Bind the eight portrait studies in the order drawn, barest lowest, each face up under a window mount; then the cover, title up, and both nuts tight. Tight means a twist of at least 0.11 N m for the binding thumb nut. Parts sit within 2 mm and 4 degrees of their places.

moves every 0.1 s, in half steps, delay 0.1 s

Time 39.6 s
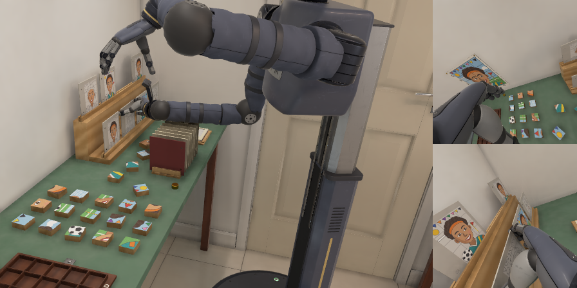C525 R424644614410537523525500597096t516475616i521619616m504613622r487614618l472600605e539628587 L449576507500600500599500515096t515512623i521394624m504394625r487393622l472396602e490534431

Rm500495503r501500500l500498501
Ri500499500m500497501r500501499l500505498
R504496498502500502500t499505502i500496502m500499500r500498501l500509495
R506492498502500504500t500509504i500494503m500499500r500498501
R506480498t500511504i500494503m500497500
R504468498t500508503m500496500r500496501e504498506
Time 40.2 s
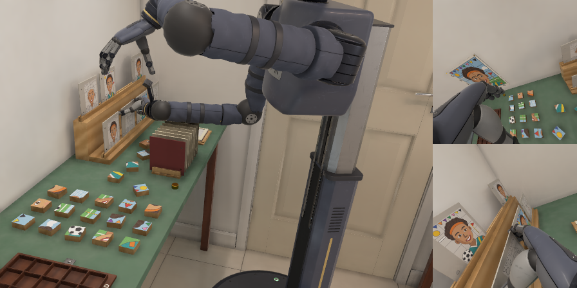C525 R424643614410536523525499597096t516479618i521617617m504611623r487614618l472606601e541628587 L448576507500600500599500515096t515512623i521394624m504394625r487393622l472396602e490534431

R510466496t499505502i500494503m500495501e508498508
R518472497
R532476498498500494500t497503501m500495501
R542478502497500486500
R544484510495500476500
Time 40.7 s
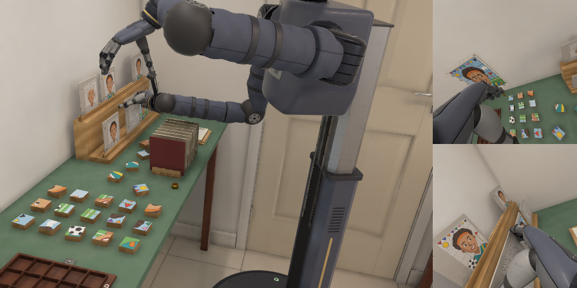C525 R430635613411539523525499597096t516480619i521616618m504611623r487613618l472606601e546628588 L448576507500600500599500515096t515512623i521394624m504394625r487393622l472396602e490534431

R539494516493500470500
R535498520492500466500
R533498518492500466500e495496518
R531498518494500466500e489494519
R531498520494500464500e485494517
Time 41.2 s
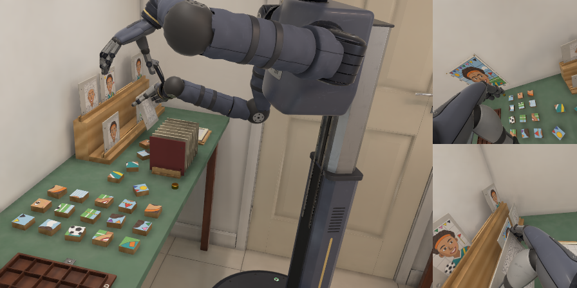C525 R441634617426564519524499597096t516480618i521616618m504611623r487613618l472606601e547627592 L448576507500600500599500515096t515512623i521394624m504394625r487393622l472396602e490534431

R531500520492502464500e483494515
R531502520492500466500t498503501i500495502m500495501e481494517
R531504520492500466500e481494517
R531506518492500464500
R533510520492500464500
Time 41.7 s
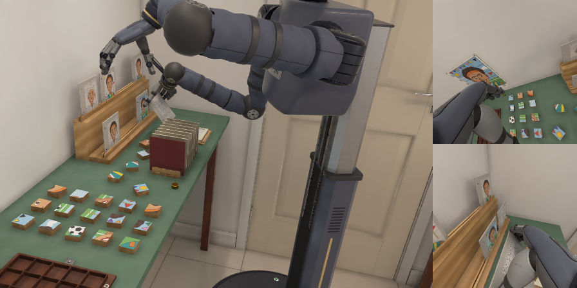C525 R451636622452586514524498597096t516479618i521616618m504610623r487613618l472606601e542626597 L448576507500600500599500515096t515512623i521394624m504394625r487393622l472396602e490534431

R533516520492500464500
R531520520494500466500
R531524520494500466500
R533526520492500464500
R533528522492502464500
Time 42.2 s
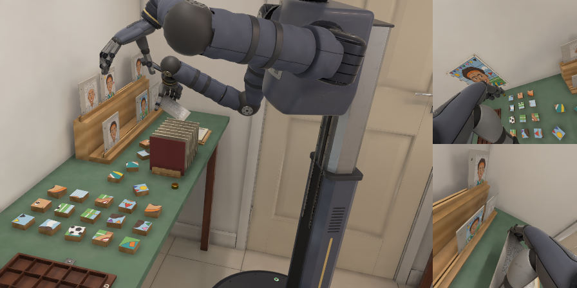C525 R461642627483598507523497597096t516479618i521616618m504610623r487613618l472606601e538624601 L448576507500600500599500515096t515512623i521394624m504394625r487393622l472396602e490534431

R531530522494502466500e483504481
R531532520492500466500e478514449
R531532518492500464500e475514447
R531532518494500464500e476508459
R529534515494500468500e481502475
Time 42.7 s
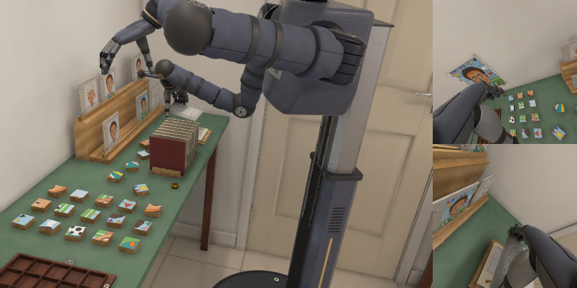C525 R471650633517599499522497597096t516479618i521616618m504610623r487613618l472606601e533626592 L448576507500600500599500515096t515512623i521394624m504394625r487393622l472396602e490534431

R525534515493500474500r501496502e487500485
R518530511497500482500e491502488
R508524504498500490500e495502488
R502512500500500496500m501495501r501494502e498500492
hold
